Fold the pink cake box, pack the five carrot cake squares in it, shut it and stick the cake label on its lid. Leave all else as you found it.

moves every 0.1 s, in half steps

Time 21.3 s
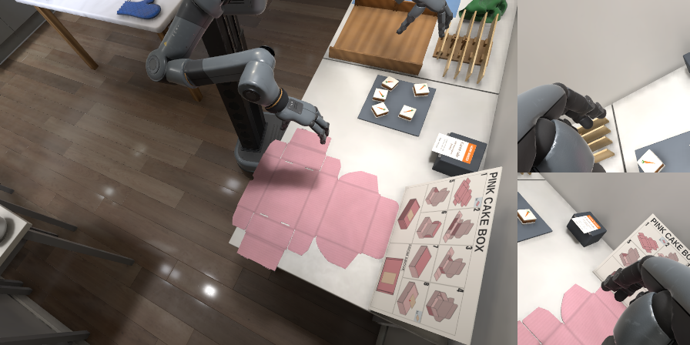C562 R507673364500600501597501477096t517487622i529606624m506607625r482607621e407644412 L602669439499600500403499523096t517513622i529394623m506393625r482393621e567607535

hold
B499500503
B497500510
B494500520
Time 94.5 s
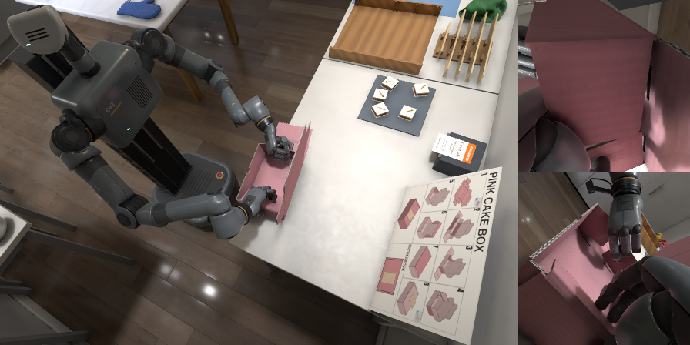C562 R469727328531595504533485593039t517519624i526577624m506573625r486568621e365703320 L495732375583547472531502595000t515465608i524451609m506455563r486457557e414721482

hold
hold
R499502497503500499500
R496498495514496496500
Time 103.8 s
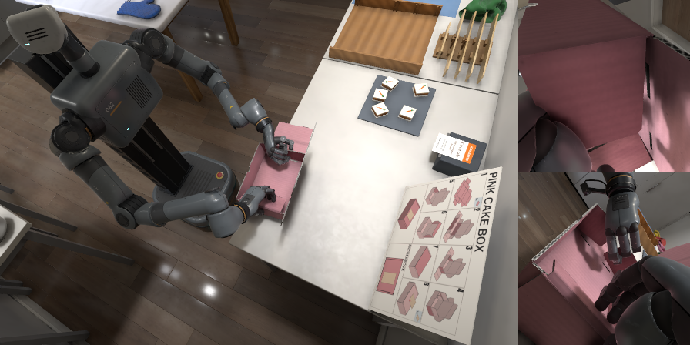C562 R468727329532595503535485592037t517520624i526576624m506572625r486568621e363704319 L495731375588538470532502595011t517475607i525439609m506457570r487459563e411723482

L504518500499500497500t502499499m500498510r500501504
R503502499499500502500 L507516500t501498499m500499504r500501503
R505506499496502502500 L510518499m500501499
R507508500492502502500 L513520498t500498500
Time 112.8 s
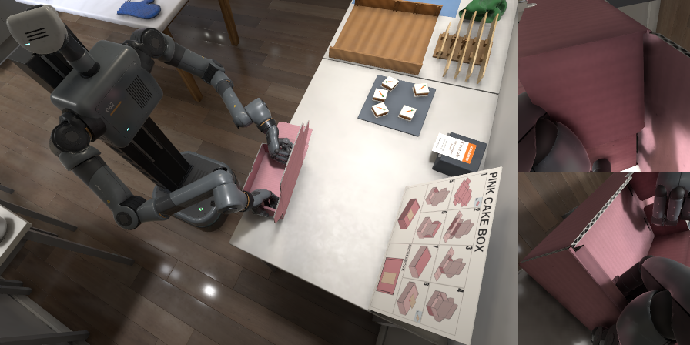C562 R470736324525588460546525585005t516541622i525562623m506563622r486563619e363704319 L497735374583548472531502595000t515467607i524453606m506453566r487458557e415720482

R505500508495502501500t506527486
hold
Rr500498500
Ri499488496
R506498506
Rr500497499
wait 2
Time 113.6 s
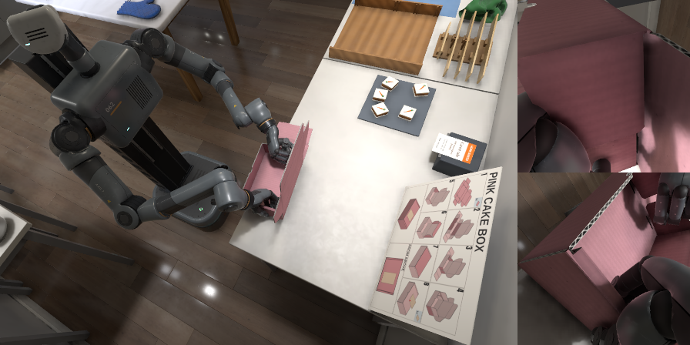C562 R470736324524588459546527585005t517541622i525562623m506563622r486562620e363704319 L497735374583548472531502595000t515467607i524453606m506453566r487458557e415720482

R504496505509496496500
R503496502519492491500
R502498501525488489500t506529485i499486495m500491496
R502498501524488491500
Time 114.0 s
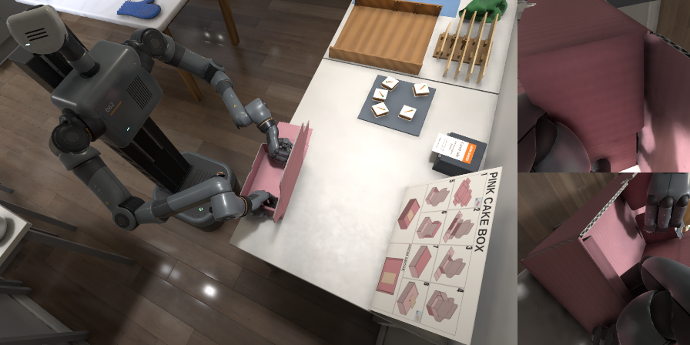C562 R469736323531591473541512590004t517542621i525562623m506562622r486563620e361705319 L497735374583548472531502595000t515467607i524453606m506453566r487458557e415720482

hold
Rt506528486r500496499
R506498506503500499500
hold
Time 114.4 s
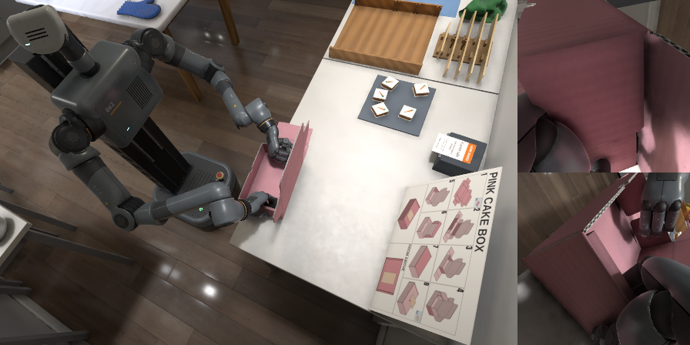C562 R469736323533592477540508591004t517542622i525562623m506562622r486563620e361705319 L497735374583548472531502595000t515467607i524453606m506453566r487458557e415720482

R506496506
hold
hold
R508496507
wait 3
R506502506496500486500
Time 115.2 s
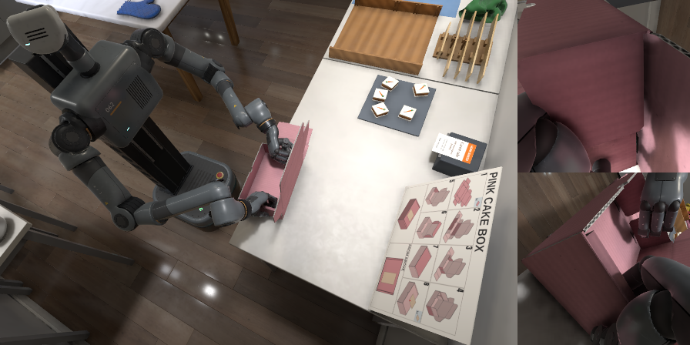C562 R470736323533592477540508591004t517542622i525562623m506562622r486563620e361705319 L497735374583548472531502595000t515467607i524453607m506453566r487458557e415720482

R506506506493500477500
R505508508490500473500t506527486i499487495m500490496r500495498
R505508508492500474500
R506508506496498484500
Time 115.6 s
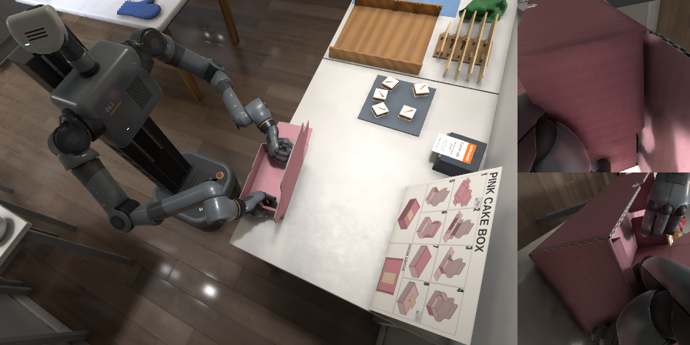C562 R470736323548583471542508591003t517542622i525561623m506562622r486563620e353710319 L497735375583548472531502595000t515467608i524453606m506453566r487458557e415720482

hold
R507506504499500497500
hold
hold
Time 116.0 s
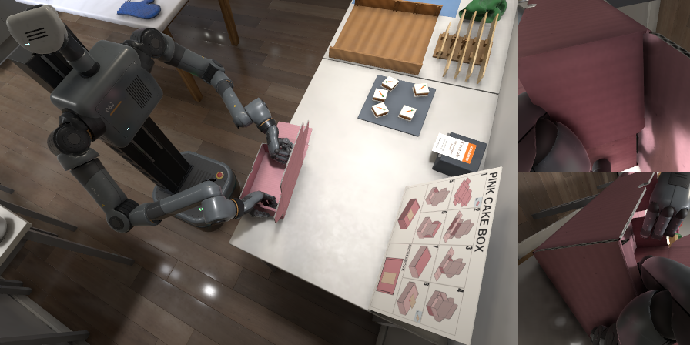C562 R470737323550581470541508591003t517542622i525561623m506562622r486562620e352711319 L497735375583548472531502595000t515467608i524453607m506453566r487458557e415720482

R507510504501498491500t505524489i500490497m500491496
R507516504501496482500t504517493i500494499m500493497r500497499
R505520503501494479500t504512496i501497500m500495498
R506524501501494479500t503510496i501499500m500497498r500498499
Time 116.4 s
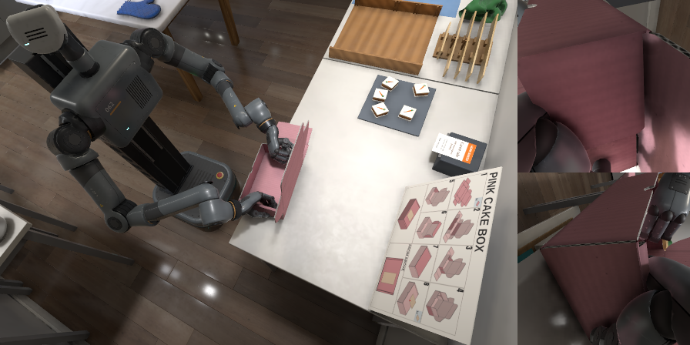C562 R470737324559576472539504592004t517540622i525561624m506561622r486562620e348713320 L497735375583548472531502595000t515467608i524453607m506453566r487458557e415720481

R506532501498496480500t503509497i501500500m500498499r500499499
R503544499496498484500t500511496i500498499m500502501r500501501
R501548498495496488500t499511496i500499499
Rt499510497m500502502r500501501
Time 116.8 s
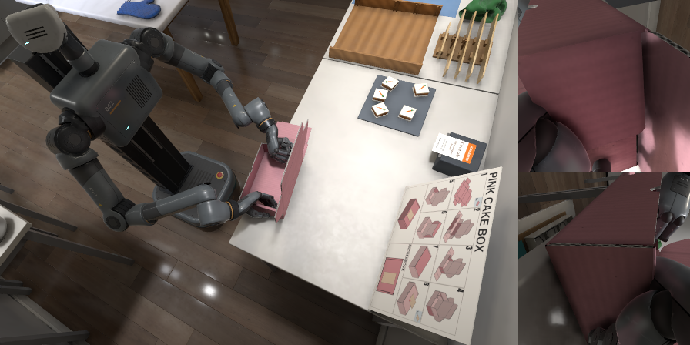C562 R471737324565570471540502592007t518538623i525561623m506562623r486562620e346715321 L496735375583548472531502595000t516467608i524453607m506453566r487458557e415720481

Rt500509497i500501500
Rr500499500
Rt501508498
hold
R503540499498494492500t501511496i500498500r500499500
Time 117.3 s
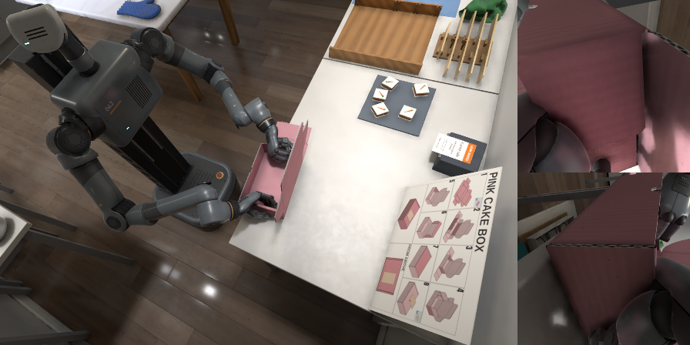C562 R471737324564571471540502592008t517538623i525561623m506563624r486562621e346715321 L496735375583548472531502595000t516467608i524453607m506453566r487458557e415720481

R503534499502496504500t503523490i499492498m500496498r500497499
R505524499506496517500t505534482i499485495m500492497r500496499
R509514501506496525500t507533482i499486494m500493497r500495499
R510506503508498530500t508533483i499485494m500493498
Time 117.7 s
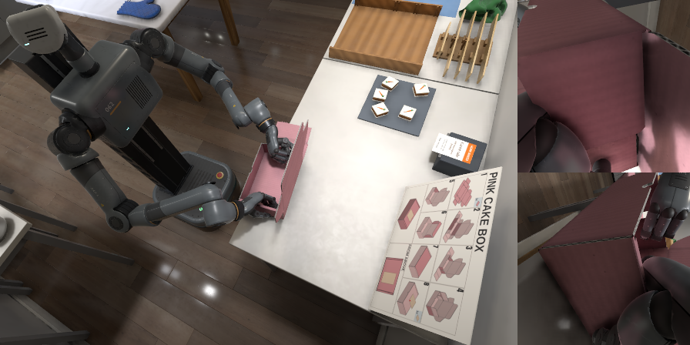C562 R471738324551582474539505592004t514541622i525560623m506561623r486561621e352711319 L496735375583548472531502595000t516468608i524453606m506453566r487458557e414720482

R509500505510500534500
R509496505508500533500r500495498
R509496505506500522500t508533482i499484493
hold
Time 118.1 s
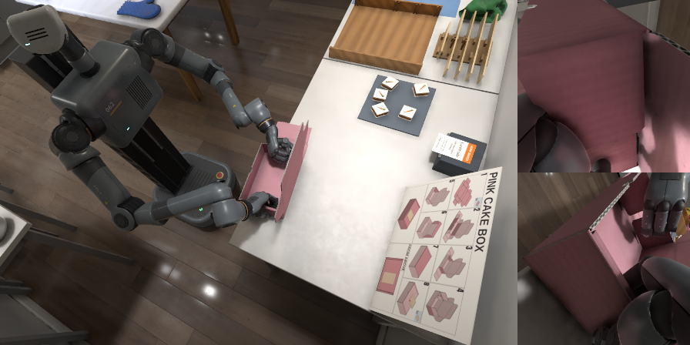C562 R470737324535591478538508592004t515540622i525560623m506561623r486560620e361705318 L496735375583548472531502595000t516468608i524453606m506453566r487458557e414720482

hold
Rt507533482r500497499
Lt504482491i499511491r500499499
L505510496499500502500t501494497i499504497m500501500r500499500
L509500493497500505500t500501500i500499500m500500501r500501500
